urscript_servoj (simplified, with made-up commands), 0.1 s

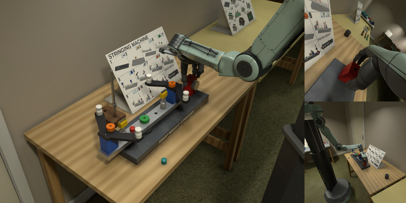R joints -31 17 71 -39 -86 82, 589 160 125, -4 -7 -100, 64 -77 3, 75, tips 19 9 149, 31 103 150, 8 103 150, -14 49 79. Torso joints 823. Base. Camera -588 579 895, 79 -16 -59, -19 -98 1
servoj([-0.5476, 0.3002, 1.2349, -0.6827, -1.5073, 1.4313])
rq_move(88)
set_thumb([0.019, 0.009, 0.149])
set_index([0.031, 0.103, 0.150])
set_middle([0.008, 0.103, 0.150])
set_ring([-0.014, 0.049, 0.079])
set_torso([0.823])
set_base([0.000, 0.000, 0.0000])

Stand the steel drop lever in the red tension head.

servoj([-0.5477, 0.2971, 1.2629, -0.6818, -1.5265, 1.4158])
rq_move(87)
set_thumb([0.019, 0.008, 0.149])
set_index([0.031, 0.104, 0.150])
